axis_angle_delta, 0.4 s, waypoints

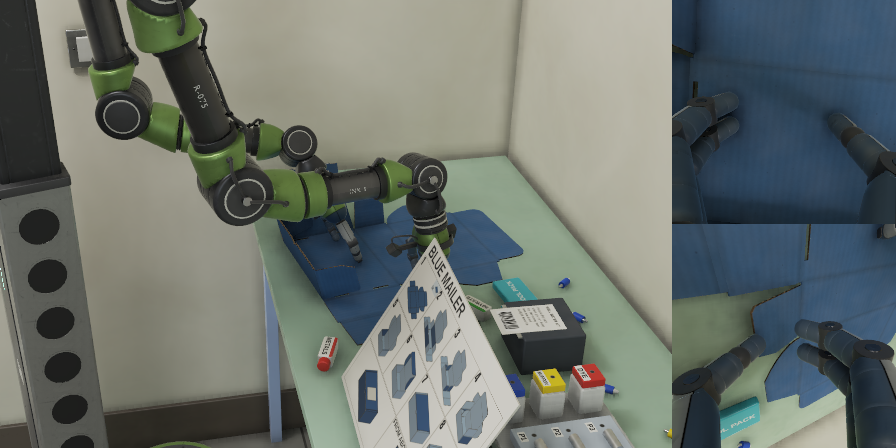R 560 -195 59, 20 45 -87, 0 89 46, 25, tips 0 -24 147, 12 17 146, -12 18 147. L 501 17 22, 38 1 -92, -7 -100 -4, 75, tips 0 46 146, 12 -46 147, -12 -47 147. Base. Camera -297 -1551 1043, 39 79 -48, 90 -44 0

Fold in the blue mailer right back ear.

right position: 0.4 3.1 2.0; rotation: 0.96 0.18 0.22 1.4; gripper: 1.1; thumb: 0.0 1.3 -0.4; index: 0.0 0.0 0.0; middle: 0.0 0.0 0.0
left position: -0.2 0.1 -1.6; rotation: 0.53 0.81 -0.26 0.6; gripper: 8.1; thumb: 0.0 0.8 0.0; middle: 0.0 0.4 0.2
base: 0.0 0.0 0.0
